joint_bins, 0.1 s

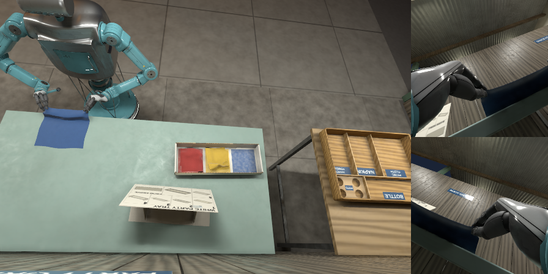R joints 23 53 -73 113 -109 -65 143, 432 -145 850, 87 46 -20, 23 0 97, 0, tips 15 38 125, 22 49 125, 4 47 126. L joints 15 41 -63 113 -114 -54 136, 430 80 852, 86 -46 -20, -23 0 -97, 0, tips 14 -41 125, 20 -50 126, 4 -47 126. Torso joints 223. Base. Camera 1133 638 2076, -42 11 -90, 0 99 13

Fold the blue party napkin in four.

128 133 133 140 149 139 118 0 128 128 128 128 128 128 128 128 128 126 130 136 140 153 141 112 0 128 128 128 128 128 128 128 128 128 128 128 128 128
